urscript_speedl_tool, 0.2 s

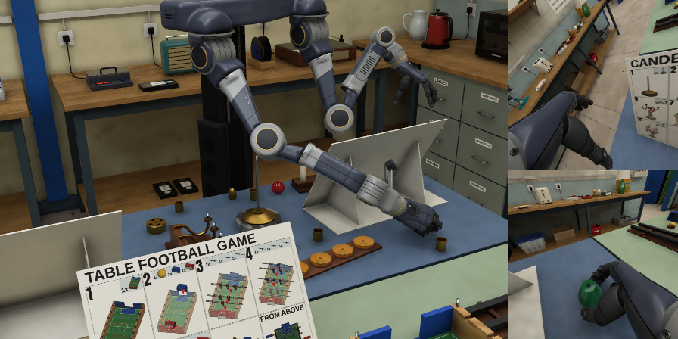R 447 781 1428, 25 77 59, 92 0 -38, 46, tips 15 17 125, 24 77 125, 6 78 125, -10 40 65, -21 40 59. L 511 544 1823, 0 100 0, -96 0 29, 96, tips 15 12 123, 21 -106 124, 4 -106 125, -13 -107 122, -28 -104 102. Base. Camera 811, -1 39 92, 100 3 0

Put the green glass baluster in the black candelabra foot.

speedl(in_tool([0.000, 0.000, 0.000, 0.00, 0.00, 0.00]), a=5) # right
rq_move(176) # right
set_thumb([0.005, 0.042, -0.015]) # right
set_index([0.001, -0.029, -0.005]) # right
set_middle([-0.005, -0.024, -0.007]) # right
set_ring([0.000, 0.000, -0.006]) # right
set_little([0.005, 0.000, -0.007]) # right
speedl(in_tool([0.000, 0.000, 0.000, 0.00, 0.00, 0.00]), a=5) # left
rq_move(0) # left
set_thumb([0.000, 0.000, 0.000]) # left
set_index([0.000, 0.000, 0.000]) # left
set_middle([0.000, 0.000, 0.000]) # left
set_ring([0.000, 0.000, 0.000]) # left
set_little([0.000, 0.000, 0.000]) # left
set_base([0.000, 0.000, 0.00])
